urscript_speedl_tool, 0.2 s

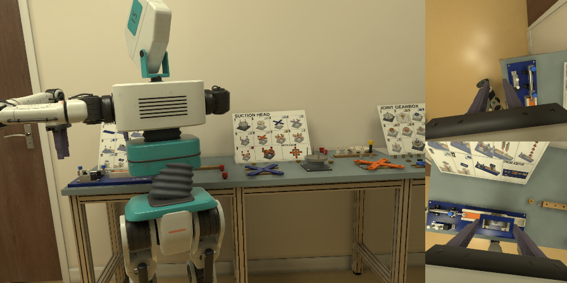R -373 260 1453, 0 99 14, 100 0 -1, 95. L -671 266 1307, 0 100 0, 2 0 100, 38. Base. Camera 434, -1 18 98, 100 5 0

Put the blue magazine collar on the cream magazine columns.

speedl(in_tool([-0.008, 0.002, 0.020, 0.00, 0.00, 0.00]), a=5) # right
rq_move(86) # right
speedl(in_tool([0.000, 0.000, 0.000, 0.00, 0.00, 0.00]), a=5) # left
rq_move(179) # left
set_base([0.000, 0.000, 0.00])
